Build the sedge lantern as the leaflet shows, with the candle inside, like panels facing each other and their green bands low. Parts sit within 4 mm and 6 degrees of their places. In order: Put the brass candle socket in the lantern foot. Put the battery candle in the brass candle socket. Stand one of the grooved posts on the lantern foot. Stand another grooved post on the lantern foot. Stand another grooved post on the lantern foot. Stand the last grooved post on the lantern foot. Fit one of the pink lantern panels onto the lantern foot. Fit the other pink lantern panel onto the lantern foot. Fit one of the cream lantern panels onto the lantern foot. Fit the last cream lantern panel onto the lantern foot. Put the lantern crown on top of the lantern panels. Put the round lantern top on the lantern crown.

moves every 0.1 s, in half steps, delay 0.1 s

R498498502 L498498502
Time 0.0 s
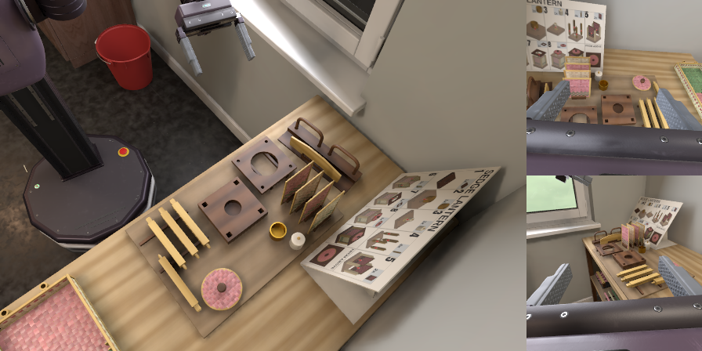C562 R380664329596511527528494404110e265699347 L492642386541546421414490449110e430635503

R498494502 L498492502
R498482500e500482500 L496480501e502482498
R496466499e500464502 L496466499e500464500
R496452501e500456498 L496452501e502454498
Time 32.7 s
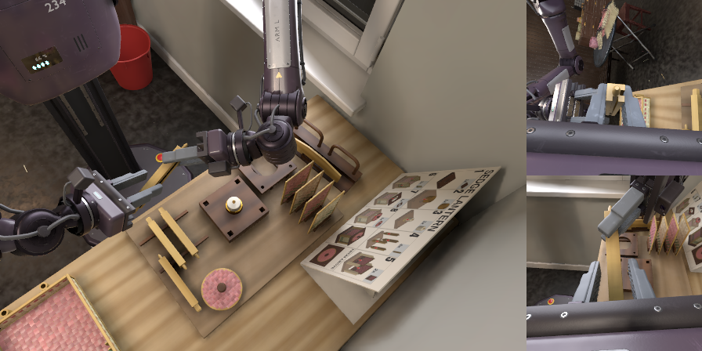C562 R457658327562547563574494433034e345651296 L464659339405530496528593523017e513599420

R466466471501516504491e454470495 L507508495512488500500
R482496485501526506500 L511514494520480501500
R502528502501532506500 L515518492524476502500
R509544507503534509500 L520522491526474500500
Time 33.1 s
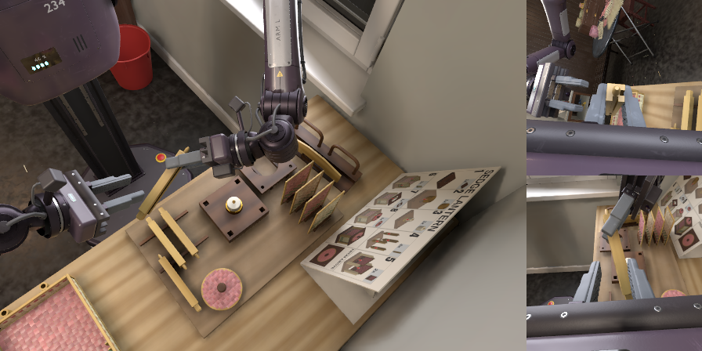C562 R453657323570550552561498420025e335648297 L466662337406531487523589540017e514601422

R509546507503536509500 L520522489526474500500
R507544509501536508500 L518520489526474500500
R505544507501536508500 L518522489526474500500
R505544507501536508500 L520522491526474500500
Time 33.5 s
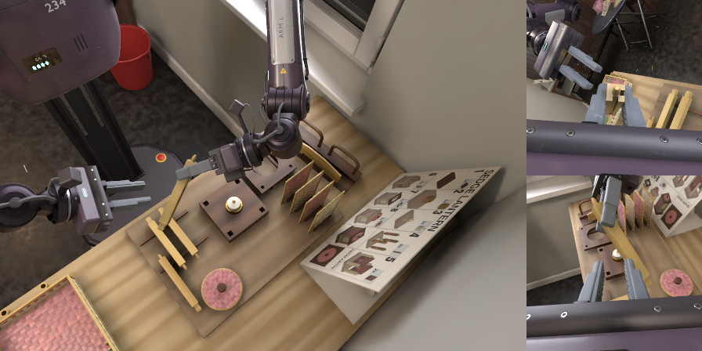C562 R456668325578554532537502407025e330652301 L471667334409534475513578561017e514601424

R505544507501534508500 L520522491526474500500
R505544507501534508500 L520522489526474500500e504510511
R503546507501536508500 L518522489526474500500e506514517
R503546509501536508500 L518522491524474500500e506516515
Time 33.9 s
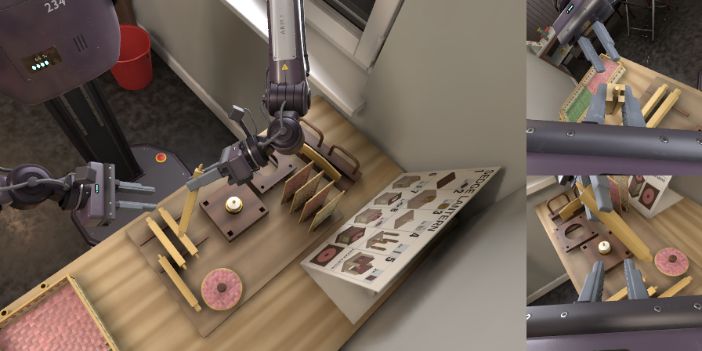C562 R457678326580559512511505401025e330657304 L476672331415540466499564577017e515602427

R503544509501534508500 L519522493524474500500e506520513
R503544507501534508500 L520522491526474502500e504518511
R501544506501536508500 L520522491526474502500e503516505
R501544506501536508500 L520524491526474500500e503516505
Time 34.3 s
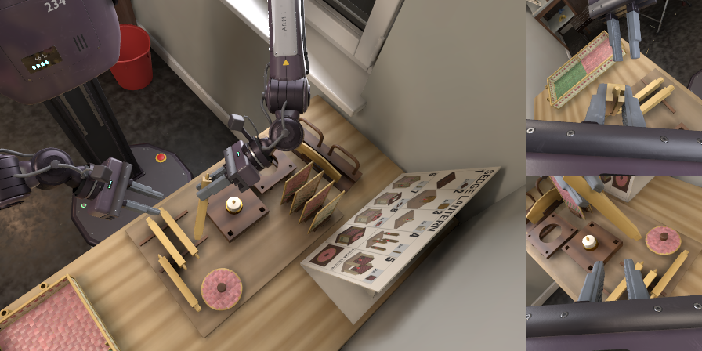C562 R458688327577564491484506402025e335664307 L480678329422547458483548586017e516606430

R501544506500536510500 L520522491526474500500e504518503
R501544506500536510500 L520522491526474500500e502510498
R499544508501536508500 L520522491526474500500e501508494
R499544508501534508500 L519522493526474500500e500514490
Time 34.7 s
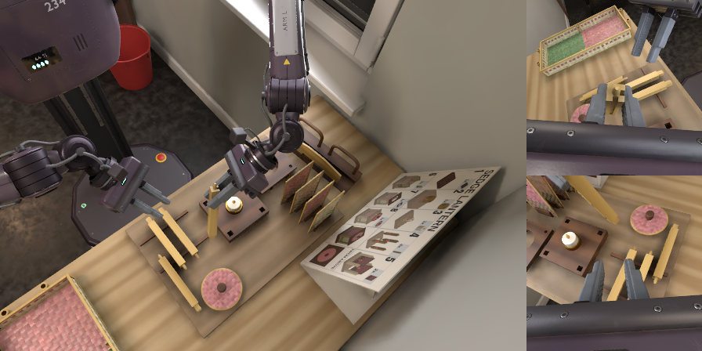C562 R458698329567569472457505410025e342671311 L485683327431556454465530589017e517608431

R499544508501534508500 L519524493526474500500e501512490
R497544508501536508500 L519524493526474500500
R497544508501536508500 L517524493526476500500
R497542508501532508500 L517520493526476500500
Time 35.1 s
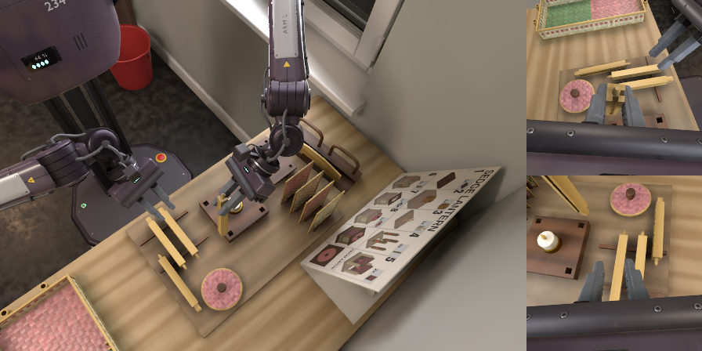C562 R459708330552573457434502425025e352673311 L490689325440565454448512584017e517609429

R497540506501528506500 L517520493524476500500
R500540502501518504500 L511526496516482500500
R503536496 L506528499510490500500
R503522496500502500500 L500518500
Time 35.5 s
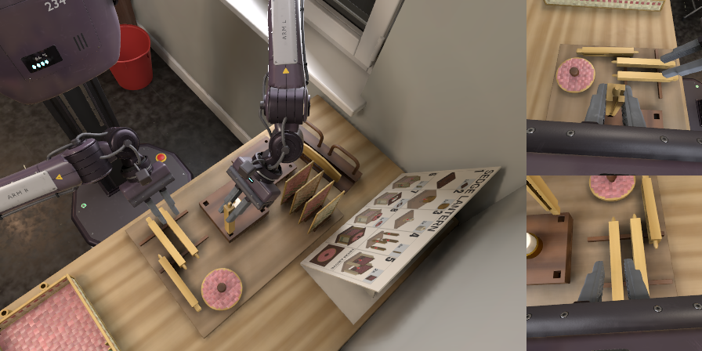C562 R459717330543576451424500434025e359673312 L493694324446571456437500577017e516610426

hold
hold
hold
L498498502
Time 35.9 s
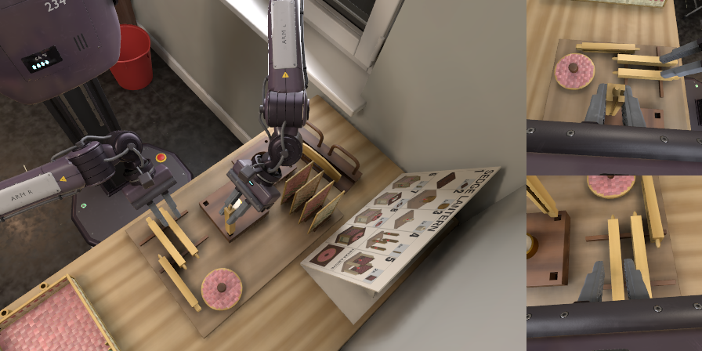C562 R459718330543575450424500435025e359673311 L493695324446572456437500577017e516611425

L498502500500498500500
L498506500
L498508500
L498508502
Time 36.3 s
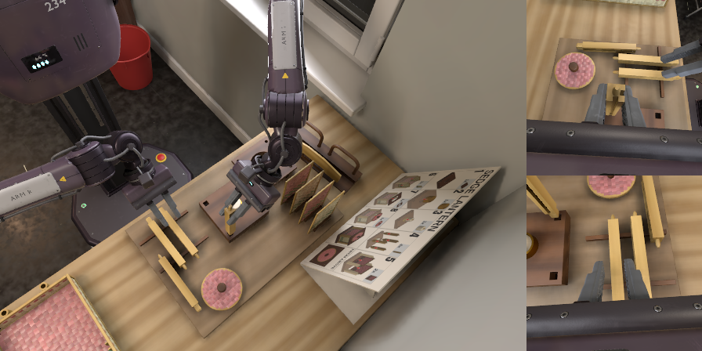C562 R459718330543575450424500435025e359673311 L493696324446572455436500577017e516611425

L498508502
L498508502
L498508502
L498508502
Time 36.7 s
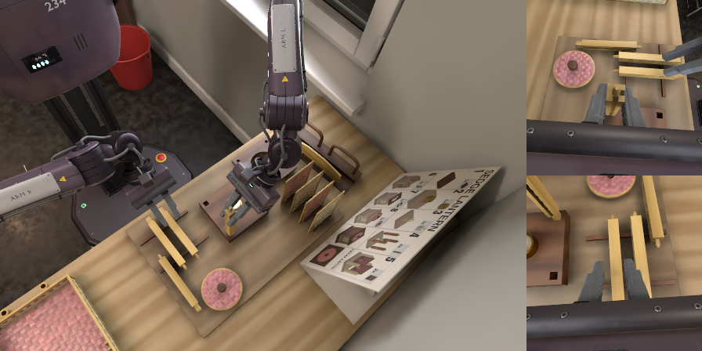C562 R459718330543575450424500435025e359673311 L493699324446571455436500577017e516612425

L498508500
L498508500
L498508502
L498508502500500500515
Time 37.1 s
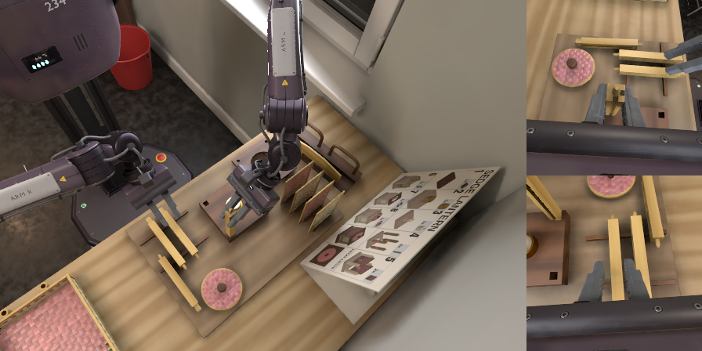C562 R459718330543575450424500435025e359673311 L493701324446571455436500577017e516613424

hold
hold
hold
hold
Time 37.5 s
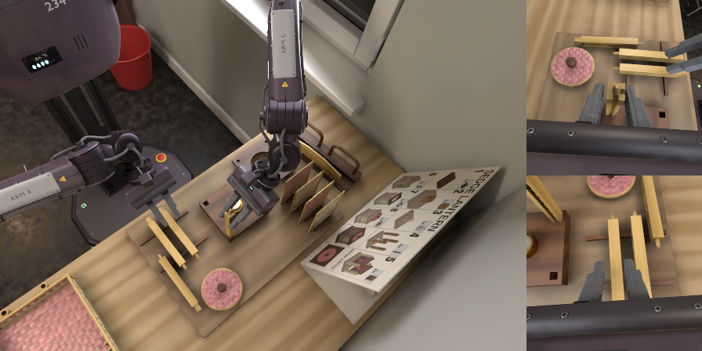C562 R459718330543575450424500435025e359673311 L493702324446571455436500577032e516614424

hold
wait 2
R498514498
R501530494500500502500
R503536490
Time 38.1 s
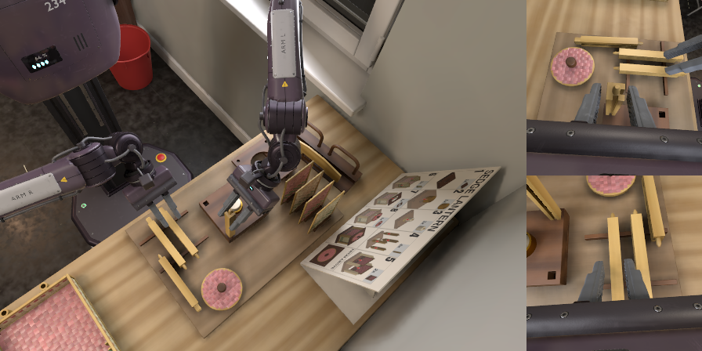C562 R459721329542576450424500435025e360672310 L493701324446571455436500577032e516614424

R505534493
R503532494
R503526494e507496495
R501514496
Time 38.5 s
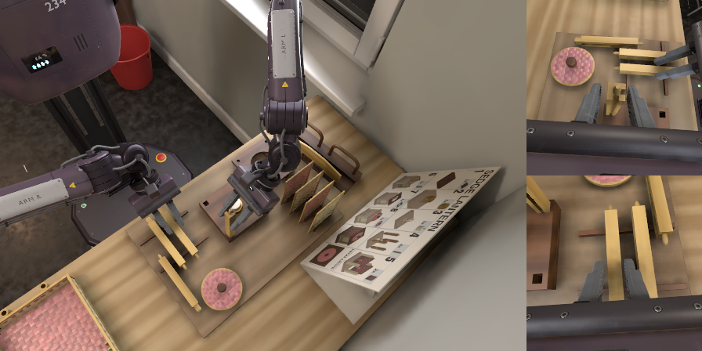C562 R461728328542576450424499435025e363669308 L493701324446571455436500577032e516614424

hold
hold
R498500502500500500475
hold
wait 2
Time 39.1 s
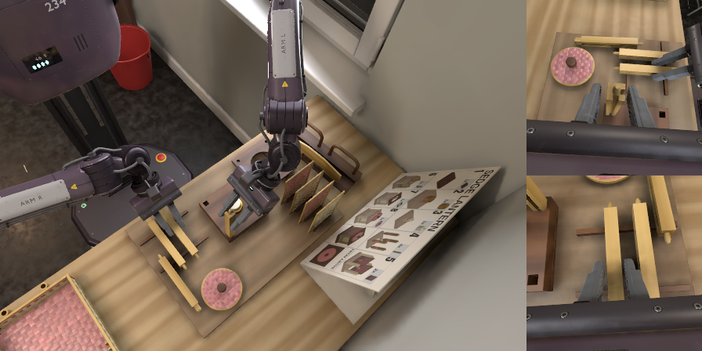C562 R461729328542576450424499435019e363670308 L493701324446571455436500577032e516614424

hold
hold
R498494500 L500496502
R498470498 L510480512
R499446494496498499500 L521462521500498500506
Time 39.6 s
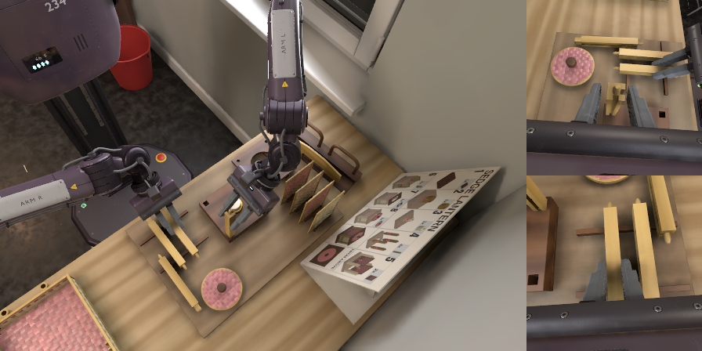C562 R461728327542576450424499435017e362671309 L494701324446571456436500577032e517613425

R506430477484496502500 L519442523506494503500
R515422458473492504500 L509428518513488508500
R520424446467488505500 L495422505519482511500
R519430440465488505500 L481424495520478513500
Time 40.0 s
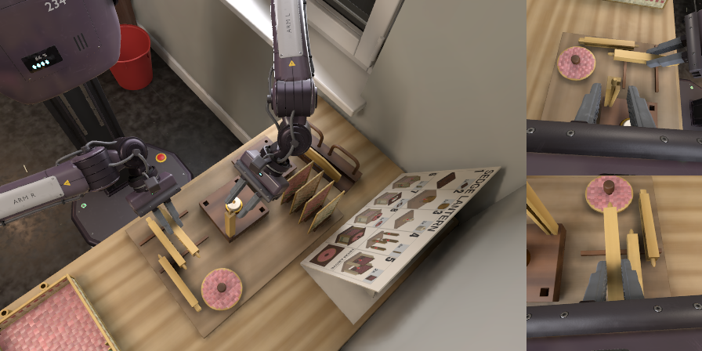C562 R463713321543569442428489432017e364667306 L498688328446572456431493572038e516607431

R519430440465488505500 L476428486522476513500
R519430442465488505500 L478434485524476514500
R519430444463490504500 L483444481524478514500
R521430442463490504500 L487456476522476513500
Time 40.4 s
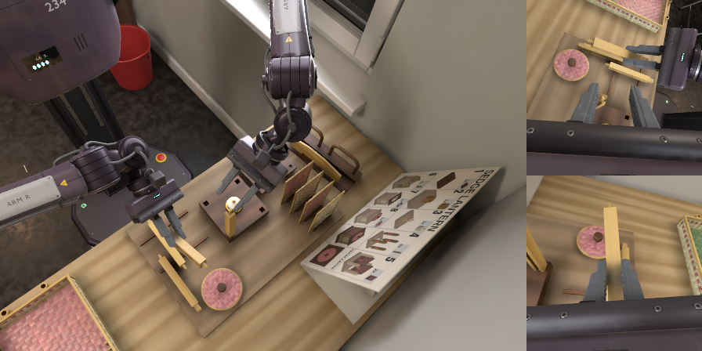C562 R468698308547553429435467432017e369655299 L493673325447574459421474555038e515602429

R521430444465488505500 L492468471522476515500
R521430444465488505500 L497476467522476515500
R520432448467488505500 L497484463522476513500
R517434452469490505500 L500488462522476513500
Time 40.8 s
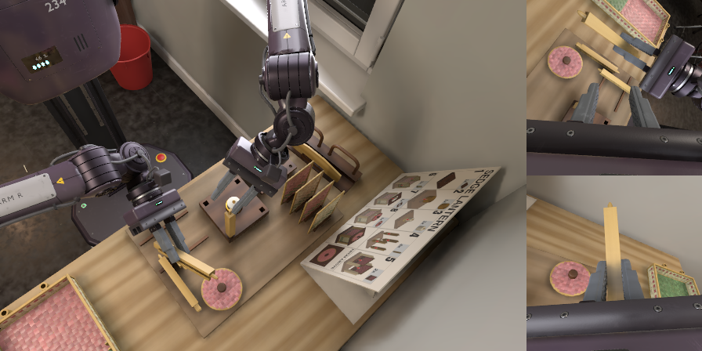C562 R473683295552535422443446438017e374636293 L493666318445575462417456534038e514601421

R514448462473492504500 L500488462522476513500
R508462473482494501500 L502488462522476513500
R502480486492496501500 L501488464522476513500
R499494496 L500488462522476513500
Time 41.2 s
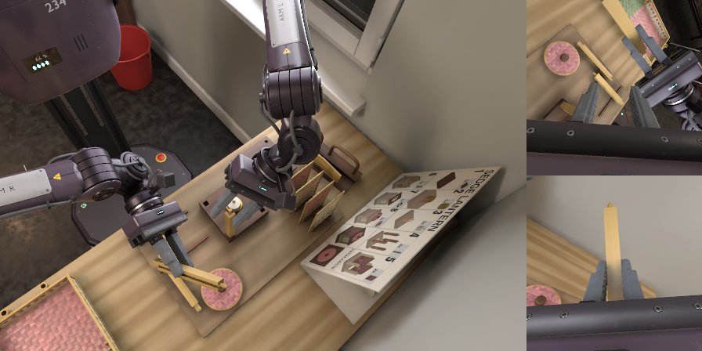C562 R476673287555522420447435445017e376623292 L493664310444575465418444510038e510601409

L500488462522476513500
R498498502 L502488462522476513500
L502490462522476513500
L500490462522476513500
